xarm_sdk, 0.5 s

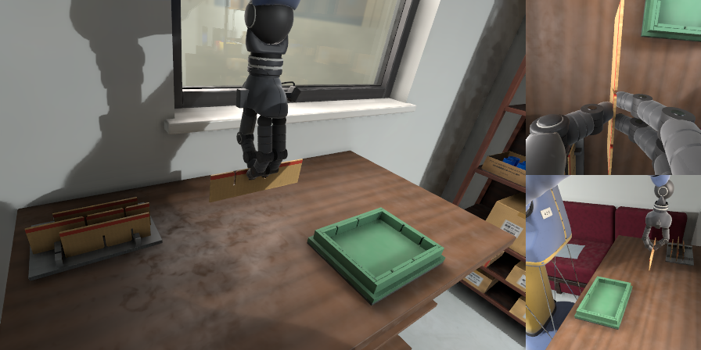R 688 -24 189, -4 0 -100, -100 3 4, 0, tips 0 -9 175, 15 9 177, -15 9 177. Camera 264 282 447, 70 -54 -46, -56 -82 11
arm.set_servo_cartesian([688.4, -24.4, 189.2, 177.8, 0.1, -91.6])
arm.set_gripper_position(0)
arm.move_thumb(0.0, -9.3, 175.1)
arm.move_index(15.2, 9.4, 176.9)
arm.move_middle(-15.2, 9.3, 177.0)

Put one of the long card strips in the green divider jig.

arm.set_servo_cartesian([623.7, -109.8, 182.5, 176.8, -0.1, -91.6])
arm.move_thumb(0.0, -6.2, 173.3)
arm.move_index(15.2, 6.5, 175.8)
arm.move_middle(-15.2, 6.7, 175.9)
